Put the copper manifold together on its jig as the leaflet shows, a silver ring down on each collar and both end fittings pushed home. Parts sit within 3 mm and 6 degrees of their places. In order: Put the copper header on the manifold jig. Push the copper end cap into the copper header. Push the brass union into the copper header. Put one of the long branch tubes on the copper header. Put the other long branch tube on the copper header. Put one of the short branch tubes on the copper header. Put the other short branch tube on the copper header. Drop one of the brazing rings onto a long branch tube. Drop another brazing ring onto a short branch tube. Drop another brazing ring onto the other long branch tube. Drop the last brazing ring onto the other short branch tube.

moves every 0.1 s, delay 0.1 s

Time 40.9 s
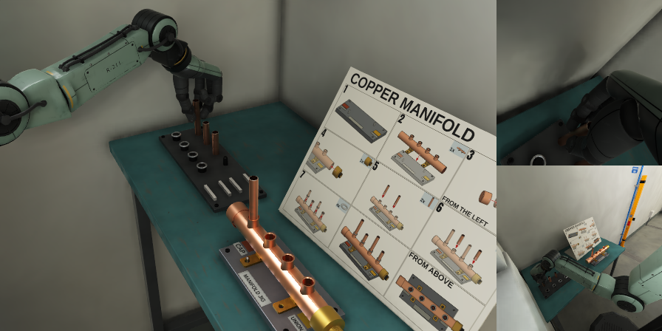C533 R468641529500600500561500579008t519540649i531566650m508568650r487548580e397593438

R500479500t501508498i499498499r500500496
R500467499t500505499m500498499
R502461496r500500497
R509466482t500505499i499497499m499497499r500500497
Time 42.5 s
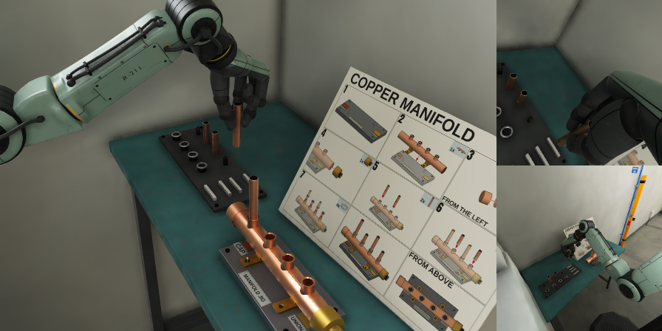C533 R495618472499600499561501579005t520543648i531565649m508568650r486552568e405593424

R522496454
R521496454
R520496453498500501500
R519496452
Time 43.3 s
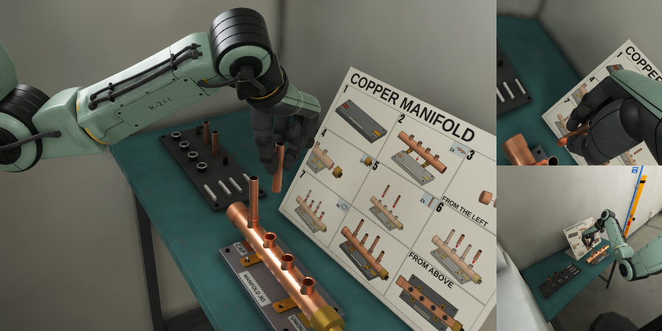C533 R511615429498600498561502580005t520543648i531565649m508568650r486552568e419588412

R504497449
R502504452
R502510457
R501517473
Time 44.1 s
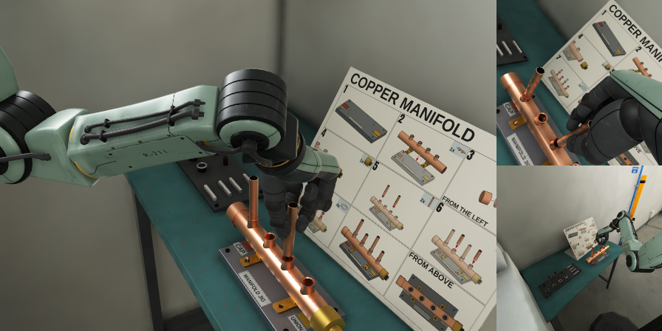C533 R513621402498600497561503579005t520543648i531565649m508568650r486552568e421586404

hold
hold
hold
R500501501501500499500
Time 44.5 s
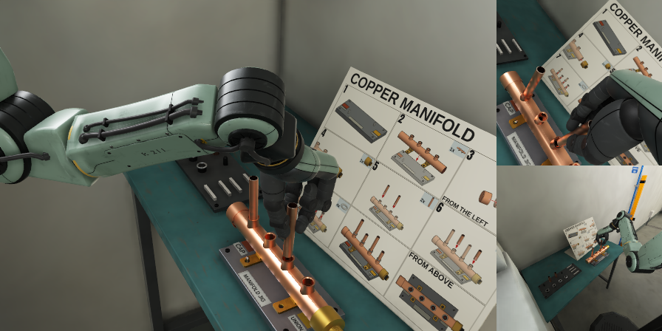C533 R513621402498600497561503579005t520543648i531565649m508568650r486552568e421587404

R499501501501500498500
R498502500501500498500
R499502499501499498500
R499503500501499498500
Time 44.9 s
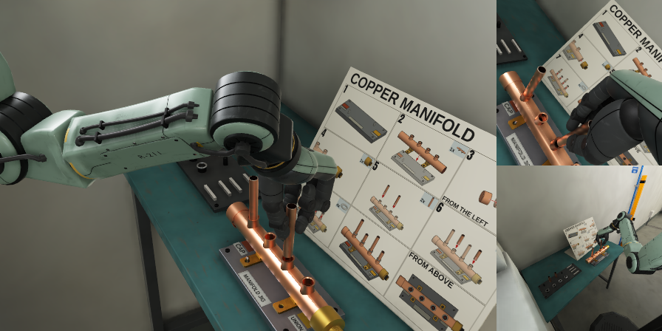C533 R512622402501600498561501579005t520543648i531565649m508568650r486552568e420587404

R499505500501500499500
R500506500
R500507500
R500508500
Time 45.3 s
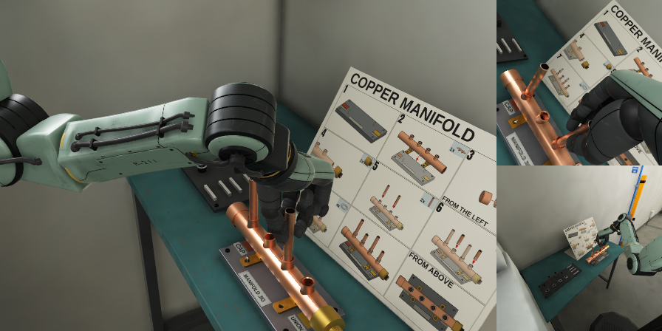C533 R512624402502600500561499579005t520543648i531565649m508568650r486552568e418588404

R500508500
hold
hold
hold
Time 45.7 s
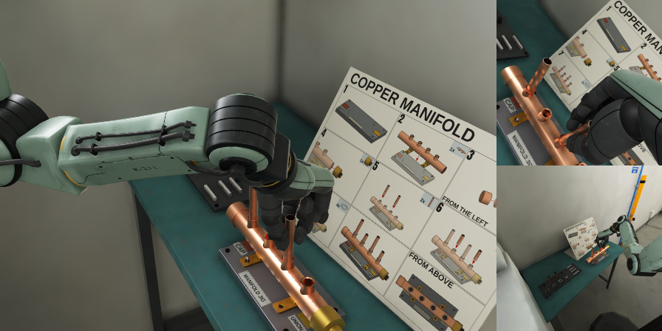C533 R513627402502600500561499579004t520543648i531565649m508568650r486552568e418588404

Rt500506498i499498499m500496498
R500501500t500502500i500499500m500499500
Rt500499500i500501500m500501500
hold
R500501500500501500500t500499500i500501500m500501500
Rt500499500i500501500m500501500
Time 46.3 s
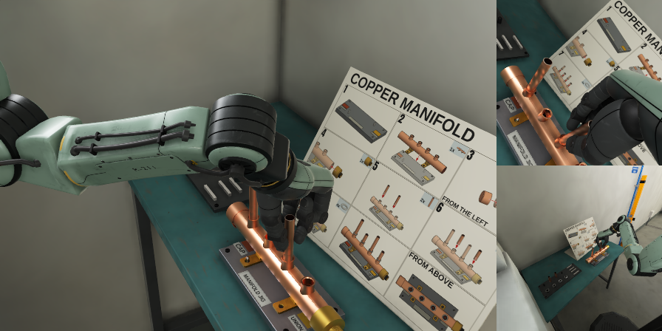C533 R512627402502600499561499579008t520541648i531566650m508569650r486552568e418588404

Rt500497500i500503500m500503500
R499498500t500493500i500510500m500509500r500499503
R499488500t500493500i500511500r500499506
R500476500500499500500t500496500r500499506
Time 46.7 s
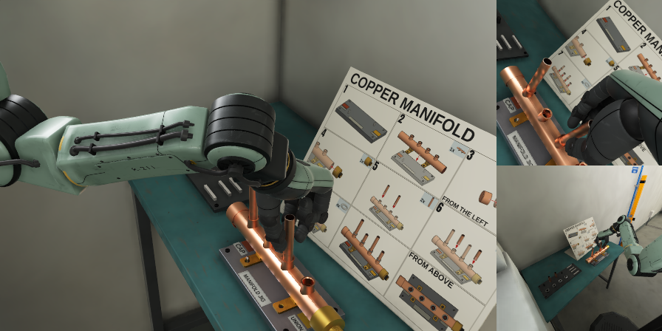C533 R512625402502600499562499579021t519535648i531574650m508576650r487551570e418588404

R500463502r500499507
R499456506r500499505
R494463520r500498505
R489476535
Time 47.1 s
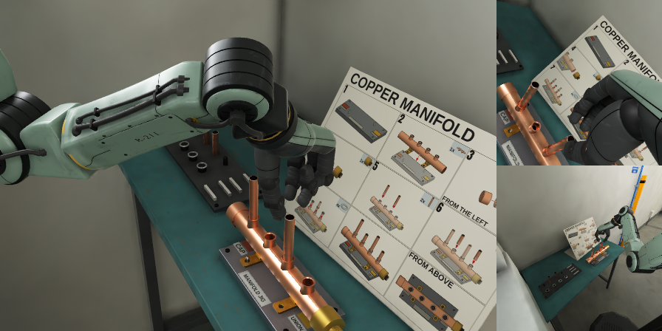C533 R511608406503600499561499579025t519534648i531578650m508578650r487549578e421587404

R486493544
R485505548
R485511549
R485511548
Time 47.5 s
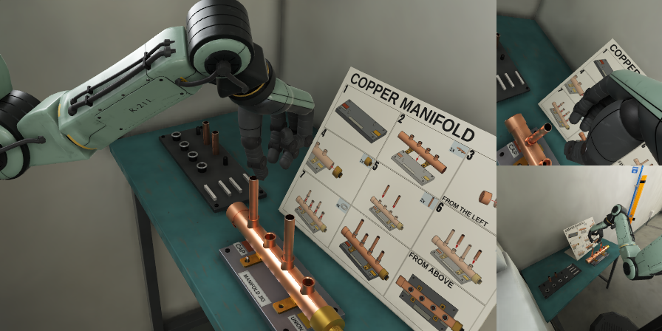C533 R505608426502600499561500579025t519534648i531578650m508578650r487548579e414590412

R485512548501500501500
R485512548
R485511549
R485511548
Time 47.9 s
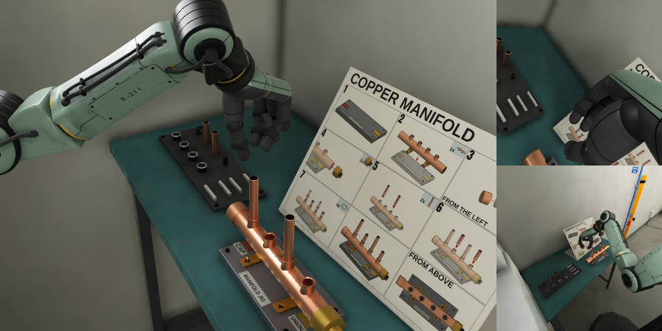C533 R498614448501600499561500579025t519534648i531578650m508578650r487548579e406593419

R485511548
R485511548501500500500
R485511548
R485512548
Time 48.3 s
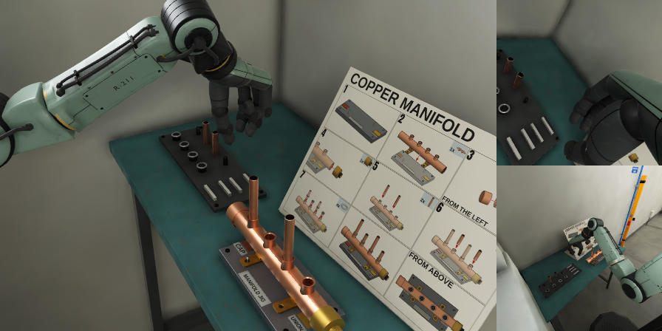C533 R491619469501600499561500579025t519534648i531578650m508578650r487548579e400594423

R485511548
R485511548501500501500
R485511548
R486512548
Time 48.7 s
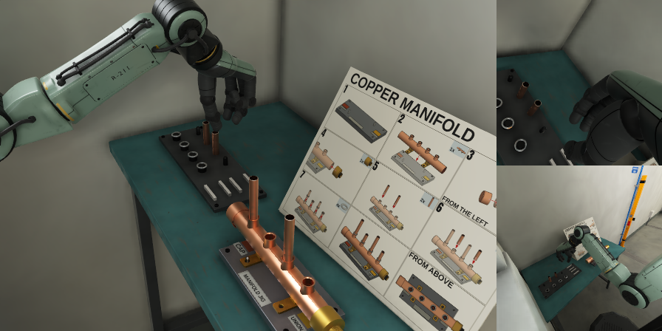C533 R485624490500600499561501579025t519534648i531578650m508578650r487548579e398594427

R487518544
R489523537
R493524522
R497522509
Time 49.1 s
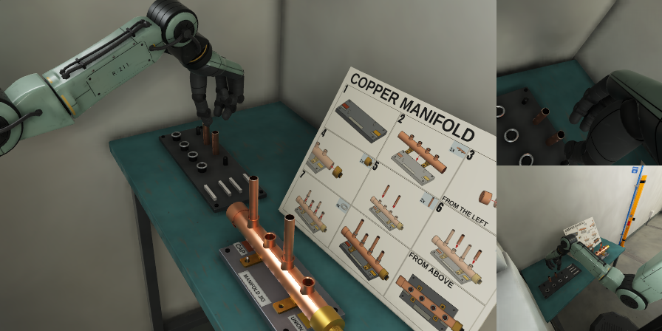C533 R480633506500600499561501579025t519534648i531578650m508578650r487548579e397594431

R500513502
R500504500
R500500499501500500500
hold
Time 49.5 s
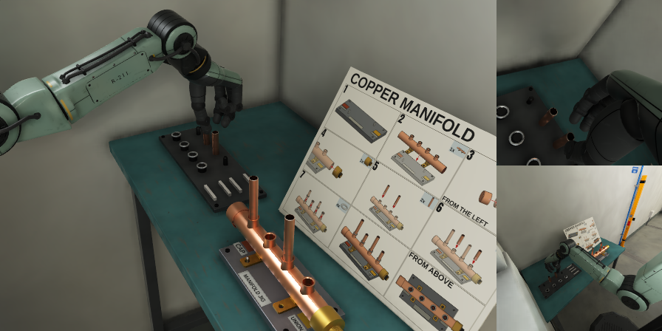C533 R479636507500600500561500579025t519534648i531578650m508578650r487548579e396594430

hold
R501510500
R501520500t500501500m500498500
R500522500t500504500i500496500m500495500
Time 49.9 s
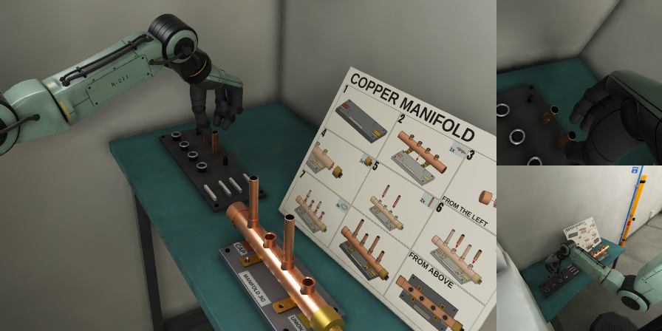C533 R480641506500600500561500579025t519534648i531578650m508578650r487548579e396594430

R499518500
R499510500t500504500i500496500m500495500
Rt500504500i500496500m500495500
R500500500i500496500m500495500
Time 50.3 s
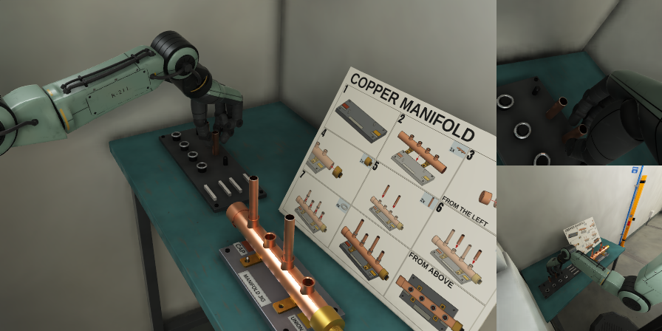C533 R479645507500600500561500579015t520539648i531573650m508572650r487548579e396595430

Rt500503500i500496500m500495500
Rt500504500i500496500m500495500
Ri500496500m500495500
Rt500499500i500496500m500500499
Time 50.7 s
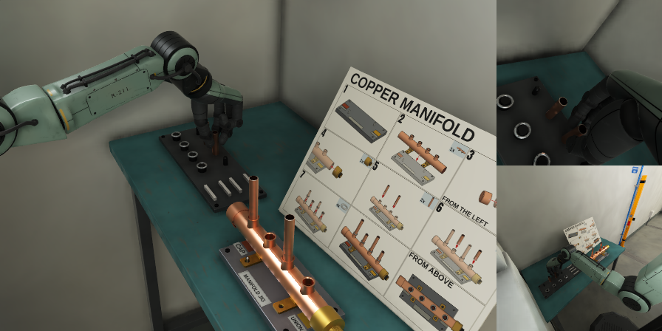C533 R480645507500600500561500579007t520541649i531568650m508567651r487548579e396595429

Ri499495500
R500498500t500505499i499499500m500497499
R500489500t500510498i499499499m500494499r500501497
R500478499t500508498i500501499m500496499r500500496
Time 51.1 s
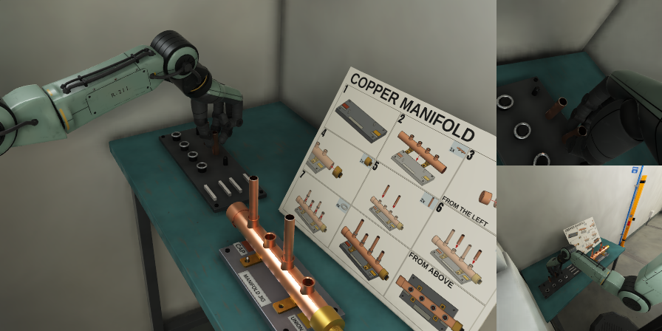C533 R480644507500600500561500579006t520542649i531567650m508567650r487549579e396595430

R502468496i500499499m500496498
R505463490t500506498i499497499r500500497
R511470476t500507498m500495498r500500497
R518481461t500508498i499496499r500500497
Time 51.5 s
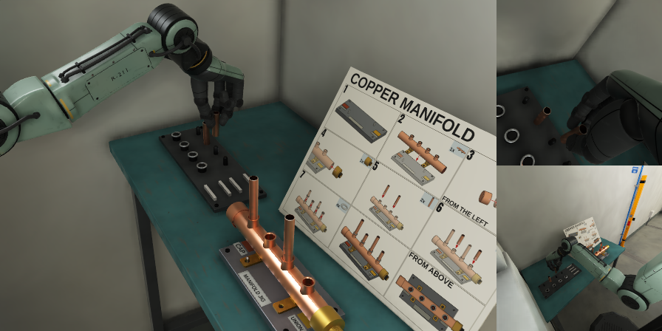C533 R482630501500600500561500579006t520542648i531568650m508567650r487549574e397594429

R522486453t500509498m499494498r500501497
R522488452r500501497
R522488452r500501497
R521488453499500501500r500501497
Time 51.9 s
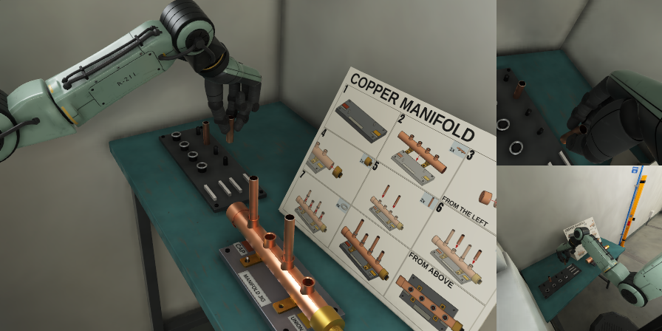C533 R491624481500600501561499579005t520543649i531568650m508566651r487550570e400594425

R521488453
R522488452
R522488452r500501499
R521488453
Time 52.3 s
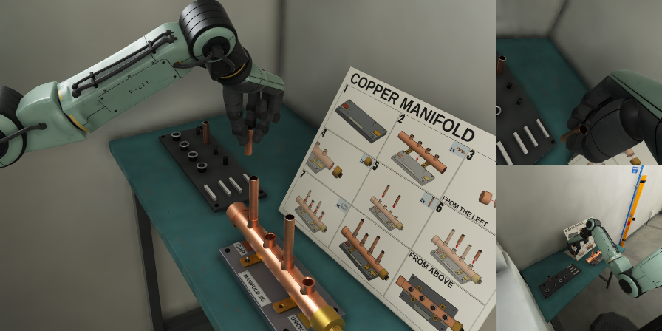C533 R501619460499600501561500579005t520543649i531568650m508566651r487551568e407593422

R519487453
R516488452
R511488450
R506488449
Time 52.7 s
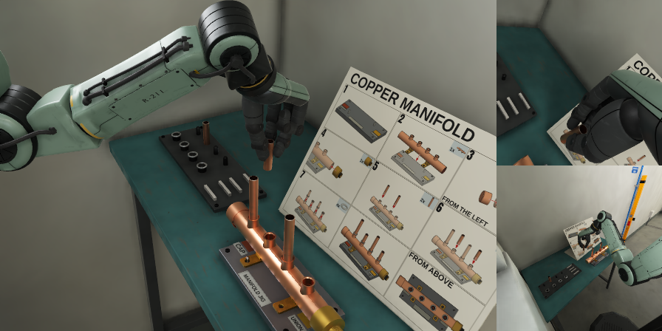C533 R508613438499600501561500579005t520543649i531568650m508566651r486551568e415590416

R500492449499500501500
R496498451
R496516462
R497532474
